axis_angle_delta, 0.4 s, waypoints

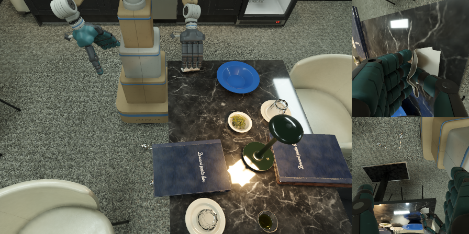R 348 -134 882, 5 37 -93, -99 15 0, 156, tips 0 -96 181, 43 93 184, 14 93 184, -14 93 184, -43 93 184. L 311 313 791, 71 0 -70, -70 0 -71, 0, tips 0 14 181, 43 -7 184, 14 -7 184, -14 -7 184, -43 -7 184. Camera 1158 179 1630, -51 4 -86, 3 100 2

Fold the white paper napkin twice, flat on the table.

right position: 0.0 0.0 0.0; thumb: 0.0 0.0 0.0; index: 0.0 0.0 0.0; middle: 0.0 0.0 0.0; ring: 0.0 0.0 0.0; little: 0.0 0.0 0.0
left position: -0.1 0.1 -0.7; rotation: 0.03 1.00 0.00 1.8; thumb: 0.0 -1.4 -0.6; index: 0.0 0.6 -0.2; middle: 0.0 0.6 -0.3; ring: 0.0 0.6 -0.2; little: 0.0 0.6 -0.2
